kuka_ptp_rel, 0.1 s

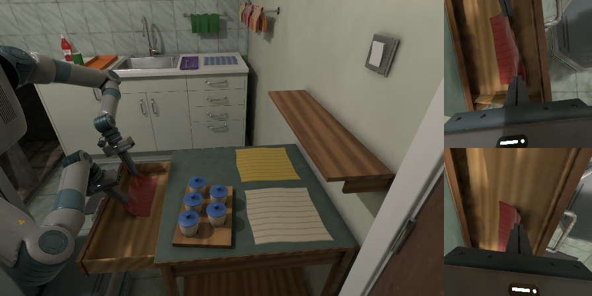R joints 49 20 -95 125 -155 89 10, 410 30 722, 33 21 -92, -94 -1 -34, 2. L joints 48 58 -95 136 24 -65 -3, 407 213 723, 34 -21 -92, -94 0 -35, 2. Torso joints 707. Base. Camera 764 -714 1437, 5 84 -54, 100 -8 -2

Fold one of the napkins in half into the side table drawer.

R: PTP_REL {A1 0.41, A2 -0.02, A3 0.37, A4 0.41, A5 0.61, A6 0.45, A7 0.00}
R: GRIP(0.0)
L: PTP_REL {A1 0.60, A2 -0.02, A3 0.27, A4 0.37, A5 0.84, A6 -0.47, A7 -0.14}
L: GRIP(0.0)
